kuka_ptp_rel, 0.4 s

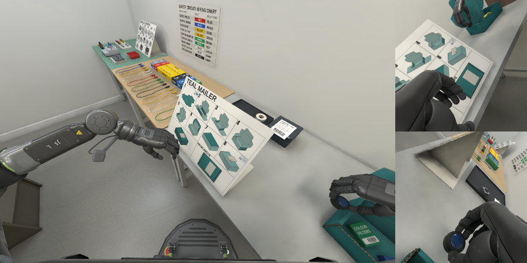R joints -44 40 72 131 100 -89 -43, 199 -424 960, 10 0 -100, 75 65 8, 28, tips 15 23 124, 21 68 126, 4 65 125, -13 60 122, -28 63 109. L joints 61 62 -62 122 -69 55 137, 340 114 967, 0 -26 -96, 0 96 -26, 38, tips 15 -20 124, 21 -73 125, 4 -73 125, -12 -73 121, -28 -75 109. Torso joints 294. Base. Camera 89 0 1383, 67 1 -74, 1 -100 0

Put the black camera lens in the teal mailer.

R: PTP_REL {A1 -5.31, A2 -6.50, A3 9.38, A4 -5.49, A5 4.79, A6 -9.77, A7 -11.13}
R: GRIP(13.8)
L: PTP_REL {A1 0.13, A2 -0.02, A3 0.06, A4 -0.02, A5 0.07, A6 0.10, A7 0.08}
SET_torso({t1 -0.9})
